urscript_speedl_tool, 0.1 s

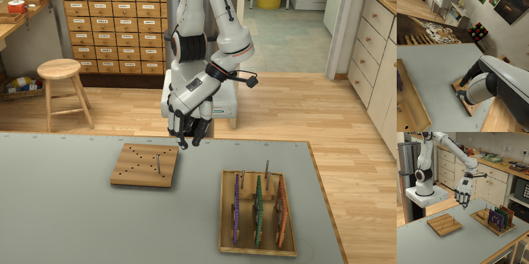R -20 628 878, -4 100 -3, -90 -5 -44, 2, tips 21 49 177, 22 84 178, 9 62 106, -14 57 94, -31 56 83. Base. Camera 772, 0 56 83, 100 -1 0

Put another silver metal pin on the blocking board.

speedl(in_tool([0.079, -0.151, -0.011, 0.05, -0.01, 0.01]), a=5)
rq_move(241)
set_thumb([-0.001, -0.017, 0.000])
set_index([0.003, 0.011, 0.000])
set_middle([0.000, 0.000, 0.000])
set_ring([0.000, 0.000, 0.000])
set_little([0.000, -0.010, 0.010])
set_base([0.000, 0.000, 0.00])
